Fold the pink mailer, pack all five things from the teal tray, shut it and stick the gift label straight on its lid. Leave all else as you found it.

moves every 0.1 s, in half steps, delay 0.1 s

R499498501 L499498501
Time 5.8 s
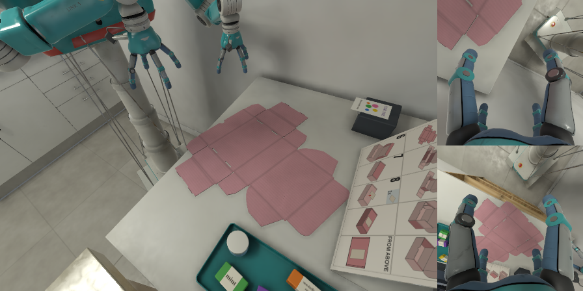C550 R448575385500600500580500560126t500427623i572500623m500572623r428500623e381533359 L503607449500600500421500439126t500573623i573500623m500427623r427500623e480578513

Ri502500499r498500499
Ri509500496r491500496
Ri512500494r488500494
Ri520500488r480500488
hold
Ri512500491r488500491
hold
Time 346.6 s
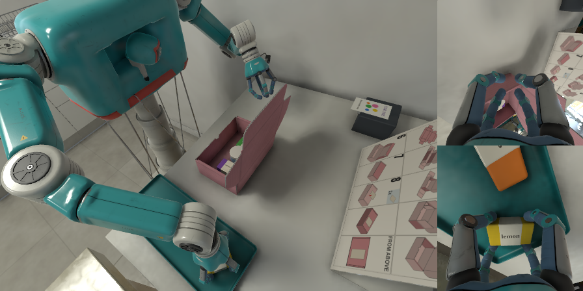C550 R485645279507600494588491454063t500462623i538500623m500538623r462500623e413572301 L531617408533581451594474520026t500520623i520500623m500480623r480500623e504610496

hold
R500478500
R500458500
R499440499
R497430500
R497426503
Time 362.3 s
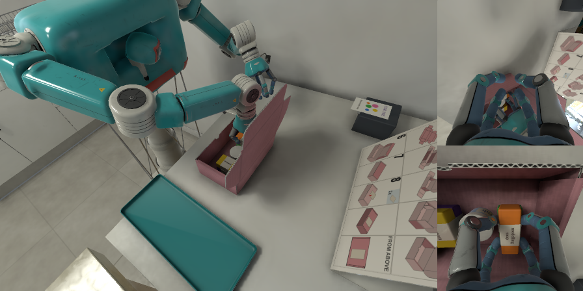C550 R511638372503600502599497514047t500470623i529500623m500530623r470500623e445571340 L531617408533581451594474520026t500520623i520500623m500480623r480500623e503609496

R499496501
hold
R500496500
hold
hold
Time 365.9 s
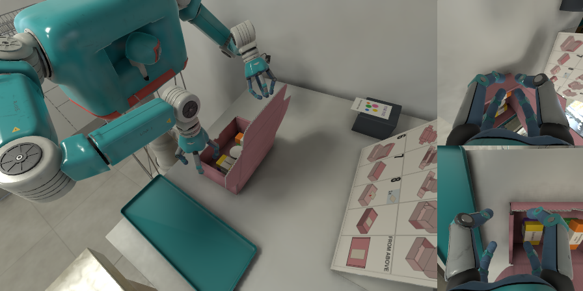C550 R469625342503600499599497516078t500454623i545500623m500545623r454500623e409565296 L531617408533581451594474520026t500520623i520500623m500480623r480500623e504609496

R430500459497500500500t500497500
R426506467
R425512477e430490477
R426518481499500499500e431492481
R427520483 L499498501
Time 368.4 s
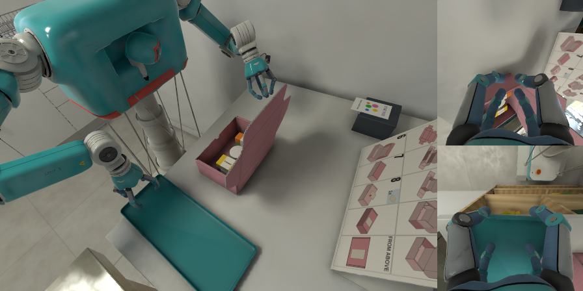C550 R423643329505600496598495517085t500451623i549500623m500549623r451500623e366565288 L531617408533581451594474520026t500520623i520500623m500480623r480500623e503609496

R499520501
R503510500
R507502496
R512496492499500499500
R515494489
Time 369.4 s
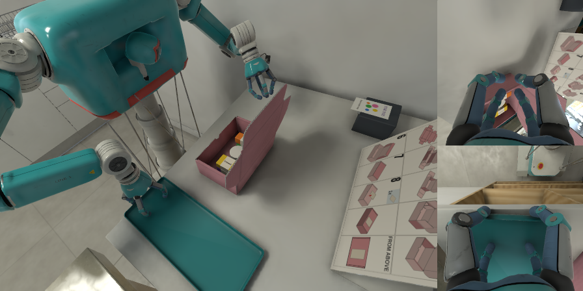C550 R431646323507600495598494517086t500450623i549500623m500549623r451500623e370567289 L531617408533581451594474520026t500520623i520500623m500480623r480500623e503609496

R528496480499500499500
R532496479
R534496477497500497500t500501500
R535496476e521494500
R537498475
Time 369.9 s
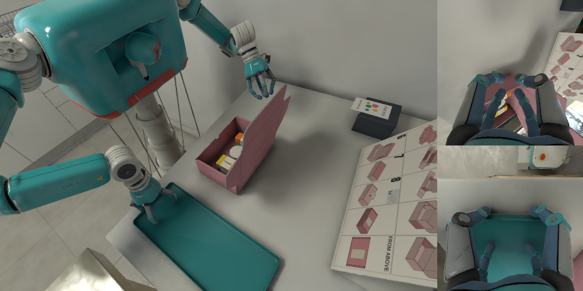C550 R438646318508599494598493517086t500450623i549500623m500549623r451500623e374567289 L531617408533581451594474520026t500520623i520500623m500480623r480500623e503609496

R538496473500498497500
R538496473499500496500
R538496473497500497500
R539496472t500502500
R541496471497500497500
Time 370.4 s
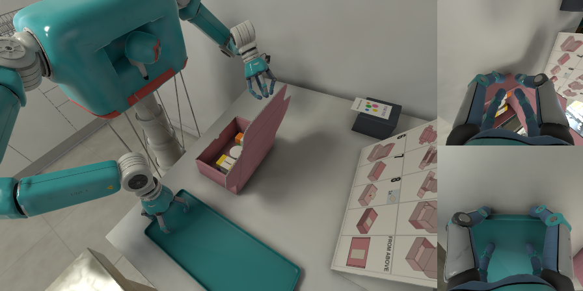C550 R450646309510599493598492517086t500450623i549500623m500549623r451500623e382567289 L531617408533581451594474520026t500520623i520500623m500480623r480500623e503609496

R541496471
R541496471
R541496471497500497500
R541496471
R541494471497500497500
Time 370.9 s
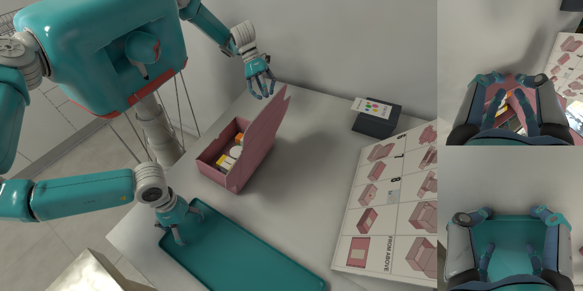C550 R462646301512599491598490517085t500451623i550500623m500549623r451500623e389568290 L531617408533581451594474520026t500520623i520500623m500480623r480500623e503609496

R539494472
R538496471499500496500t500500501
R537496472t500499500
R534496475
R534498477499500499500
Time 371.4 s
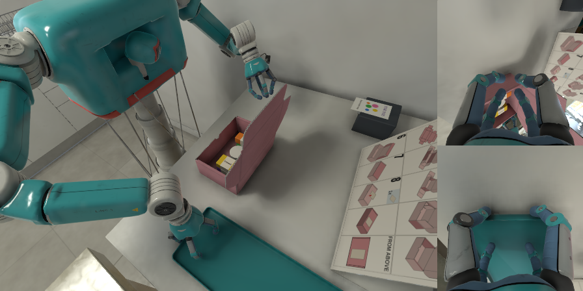C550 R471646294514599490598488517085t500451624i550500623m500549623r451500623e395569292 L531617408533581451594474520026t500520623i520500623m500480623r480500623e503609496

R532498476497500497500
R529496476
R531496477
R529496479497500497500i498500500e528496510
R526496481e525496507
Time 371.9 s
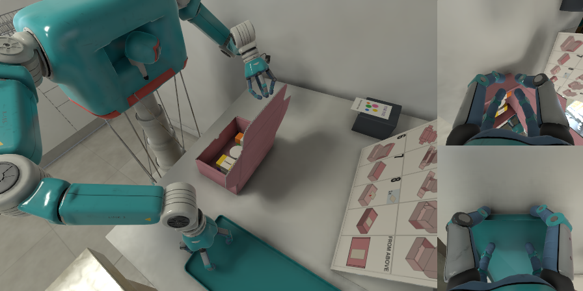C550 R480646287515598490598487518086t500450623i550500623m500549623r451500623e403570295 L531617408533581451594474520026t500520623i520500623m500480623r480500623e503609496

R522496483
R522496485499500499500
R522496485
R518496487499500499500
R509496492
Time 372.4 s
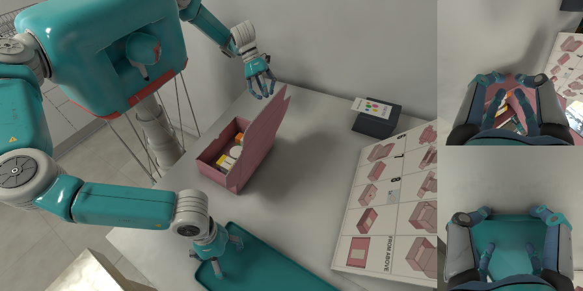C550 R487645282516598488597486518086t500450623i550500623m500549623r451500623e410570298 L531617408533581451594474520026t500520623i520500623m500480623r480500623e504610496

R503496497
Ri498500500
hold
R499494501
R500488503e497502503 L499488501e515472513
R500474503e495500507 L499474501e532440523
R499460501e494490508 L500458500e536420524
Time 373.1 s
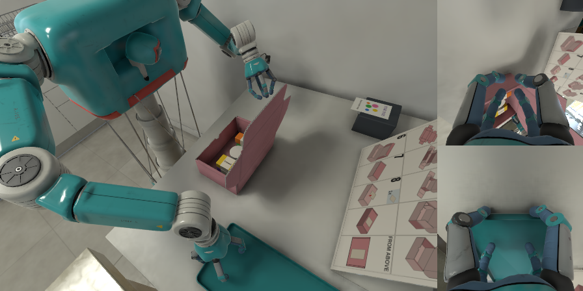C550 R487645282517598488597486518086t500450623i549500623m500549623r451500623e410571299 L531617408533581451594474520026t500520623i520500623m500480623r480500623e505608497

R499450501e494480508 L500448503e536412521
R504440507i501500500e494474505 L516442518e539404522
R506494513i501500500e501496499 L504506513498500504500
hold
hold
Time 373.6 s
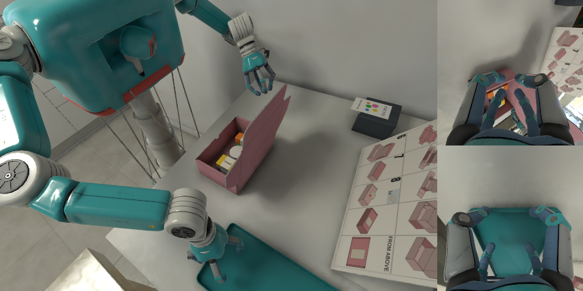C550 R486640281517598489597485518086t500450623i549500623m500549623r451500623e409570300 L528611405532581450595474519026t500520623i520500623m500480623r480500623e509598499

hold
L506506513
L508502512499500501500
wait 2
L507502510
Le489512494
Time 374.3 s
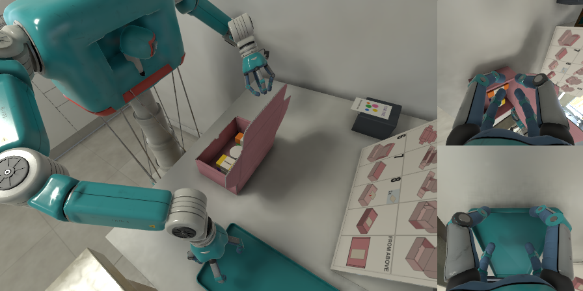C550 R486640281517598489597485518086t500450623i549500623m500549623r451500623e409569300 L528611405531581450595475519026t500520623i520500623m500480623r480500623e509598499

Le483518491
L505498506e486516491
hold
hold
L504496504e489512494
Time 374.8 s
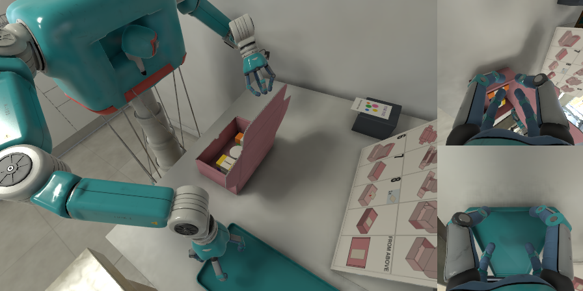C550 R487640282517598488597485518086t500450623i549500623m500549623r451500623e409569300 L529612406531581450595475519026t500520623i520500623m500480623r480500623e508600498

hold
L497498500e500500500
Le490512492
Le468534477
Le456544470
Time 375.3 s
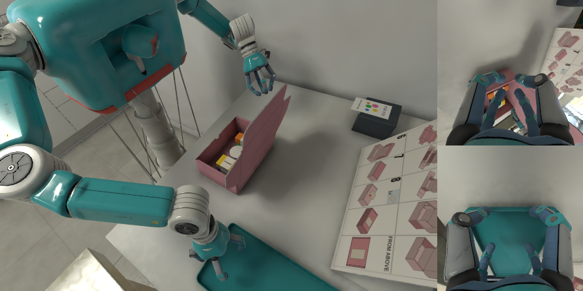C550 R487640282517598488597486518086t500450623i549500623m500549623r451500623e409569300 L529612406531581450595475519026t500520623i520500623m500480623r480500623e506602497

Le455540465
Le456536464
hold
hold
hold
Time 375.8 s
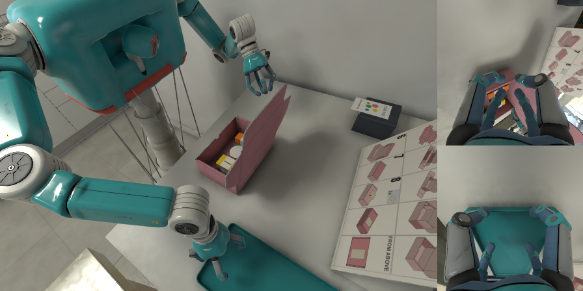C550 R487640282517598488597486518086t500450623i549500623m500549623r451500623e409569300 L529612406531581450595475519026t500520623i520500623m500480623r480500623e495611489

hold
R497484506500484500500t500502500i498500500m500498500r502500500 L510498496501500504500t500502500i502500500m500498500r498500500e503498489
R494474511501470499500t500509500i495500500m500495500r509500500 L523498493502502509500t500503500i503500500m500497500r497500500e512494481
R494468514503466497500t500506500r505500500 L527498491501502510500
R492470512503466500500t500507500i492500500m500492500r507500500 L524498491502502509500t500503500i504500500m500496500r496500500
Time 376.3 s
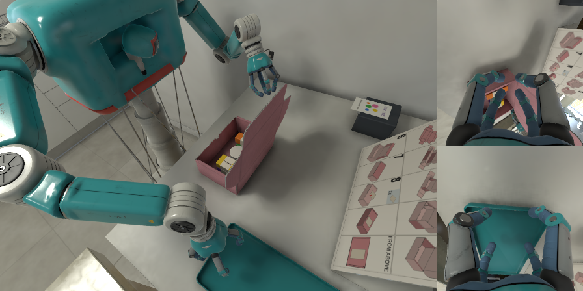C550 R487636284519598492593484534076t500456623i546500623m500546623r456500623e406567298 L533612404527583450596480518031t500522623i522500623m500478623r478500623e498610486

R494470514501466499500t500505500i490500500m500490500r505500500 L526498493502502509500
R495470513503466497500t500508500r509500500 L527500491501500510500t500503500i503500500m500497500r497500500
R495472513503466497500t500505500i495500500m500495500r505500500 L527500491502500511500
R495474513503466497500t500505500i495500500m500495500r505500500 L524498491504502510500t500503500i503500500m500497500r497500500
R494478514504466496500t500505500i495500500m500495500r505500500 L527498491502502509500
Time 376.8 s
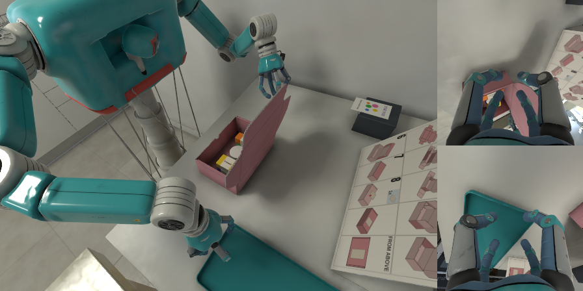C550 R486629287522598500579482559060t500464623i537500623m500537623r463500623e403565295 L540613402519586452598488517037t500525623i525500623m500475623r475500623e502607482

R494478514503466494500t500505500i495500500m500495500r506500500 L530500491504502510500t500503500i503500500m500497500r497500500
R495478513503466494500t500502500i498500500m500498500r503500500 L532500490505502512500
R497480514504468496500t500504499i494500499m500494499r506500499 L530498489504500510500
R497486508503480497500t500502500i498500500m500498500r502500500 L519496494503500506500
Rt500504499i495500499m500495499r506500499
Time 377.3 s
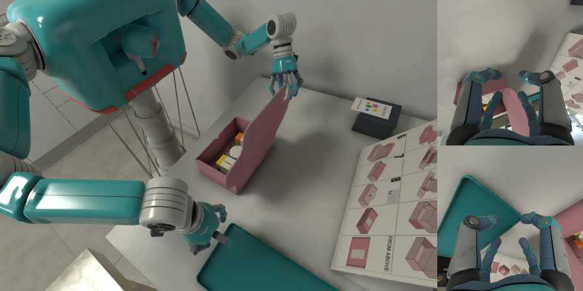C550 R485625291524596511556477579048t500469623i531500623m500531623r469500623e401564294 L548614399510589455599497515044t500528623i528500623m500472623r472500623e508602477

Rt500500501i501500500m500500501r500500501 L499496501500500500500
Rt500499500i501500500m500501500r499500500
R499496501500498500500m500501500r499500500 Li501500500
R497492506503486497500 L507498496503500503500
R497484511503474494500 L515498492504502507500t500501500m500499500r499500500
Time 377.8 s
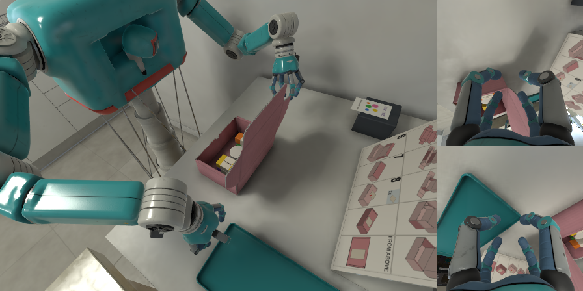C550 R484624291525596512554476581047t500470623i530500623m500530623r470500623e400563294 L548614399509589456599498515044t500529623i529500623m500471623r472500623e509602476

R497482511503468494500 L520496490504502510500
R498480513505466493500 L523496490505502509500
R498480513505466493500 L522496491505502509500
R495482513505468493500 L519496491505500509500e513482472
R495482513505468493500 L517498489507500507500
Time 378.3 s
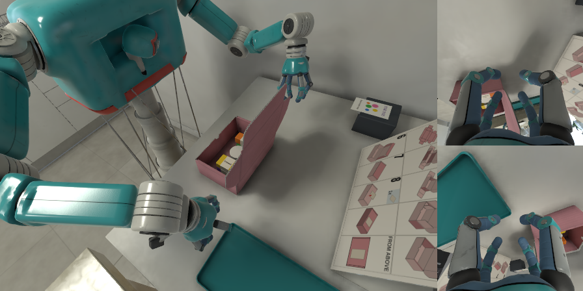C550 R484620295525594524522470593047t500470623i530500623m500530623r471500623e400563293 L554614396499592460599506513046t500529623i529500623m500471623r471500623e514595469

R495480513505466493500 L518498487508502509500
R495480513505466493500 L518498487507502510500
R495482513505466493500 L516496488505502509500
R495482513505466493500e508490500 L516496488505502506500
R497482511503468494500 L516496488505502506500
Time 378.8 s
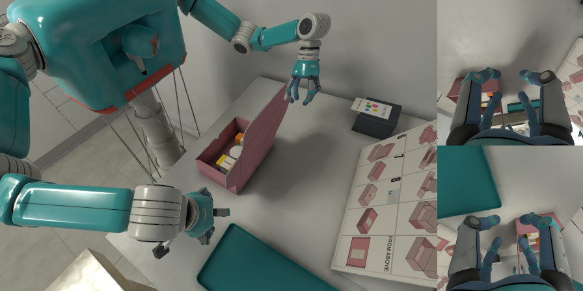C550 R483616298521591536490466593047t500470623i530500623m500530623r471500623e401562294 L559615392491594466598514512046t500529623i529500623m500471623r471500623e518588462

R498486507502482496500 L509498492
R498494504501494499500 L501498499501500501500
hold
hold
R499498501
hold
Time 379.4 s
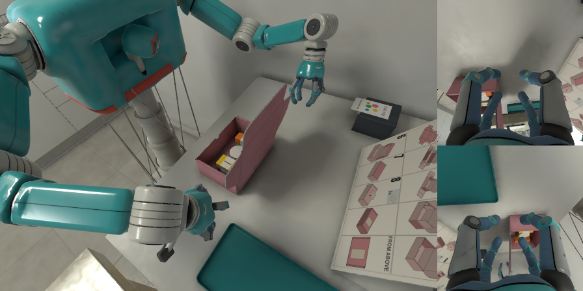C550 R483614299520590538482465592047t500470623i530500623m500530623r471500623e402562294 L560615391489594468598516512046t500529623i529500623m500471623r471500623e519586459

R497498503
R497500503
hold
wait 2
R499492501 L499492501
R499482501e501506507 L499480501e507478507
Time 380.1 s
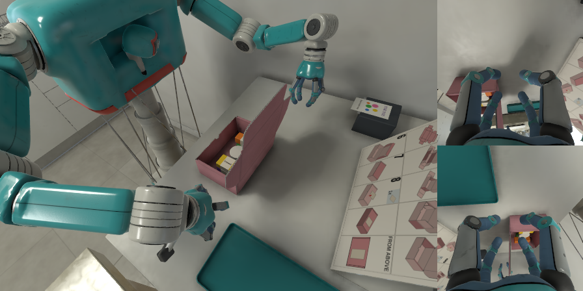C550 R483615299519590538482465592047t500470623i530500623m500530623r471500623e402562294 L560615391489594468598516512046t500529623i529500623m500471623r471500623e519586459

R499466501e502500511 L499464501e511456515
R497452503e502488511 L500450503e511444515
R499444501e504478510 L497444503e511442512
R499448501e504474507 L497448500e508446509
R499454501e504472507 L499454501e505452506
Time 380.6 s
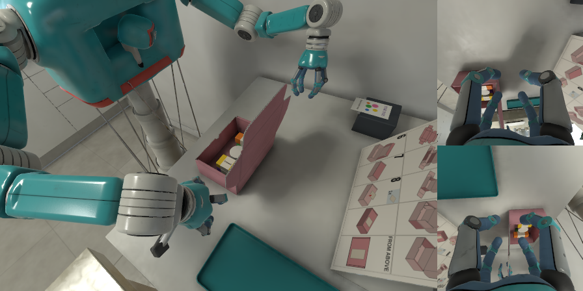C550 R483604299520590538482465592047t500470623i530500623m500530623r471500623e402558296 L560603391489594468598515512046t500529623i529500623m500471623r471500623e522572463

R499456501e504472507 L499456501e504452504
R499456501e504472507 L499456501e505450506
R499460501e502474509 L499460501e504452507
R499470501e504480510 L499470501e502458509
Re502494509 Le503476506
